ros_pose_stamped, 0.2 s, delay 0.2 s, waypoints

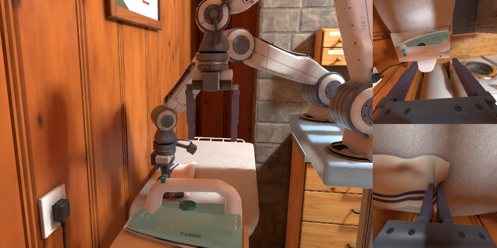R 750 0 893, 0 -9 -100, 3 100 -9, 7. L 590 235 1146, -2 0 -100, -100 0 2, 80. Camera 527 915 1319, 17 -96 -21, -98 -17 0
right_pose: {position: {x: 0.7504, y: -0.0001, z: 0.8931}, orientation: {x: 0.013, y: 0.999, z: -0.045, w: 0.001}}
right_gripper: {position: 0.0071}
left_pose: {position: {x: 0.5903, y: 0.2348, z: 1.1462}, orientation: {x: 0.706, y: -0.708, z: -0.007, w: 0.005}}
left_gripper: {position: 0.0800}

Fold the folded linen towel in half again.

right_pose: {position: {x: 0.7502, y: -0.0183, z: 0.9277}, orientation: {x: 0.013, y: 0.999, z: -0.048, w: -0.001}}
right_gripper: {position: 0.0017}
left_pose: {position: {x: 0.5913, y: 0.2341, z: 1.1459}, orientation: {x: 0.706, y: -0.708, z: -0.008, w: 0.007}}
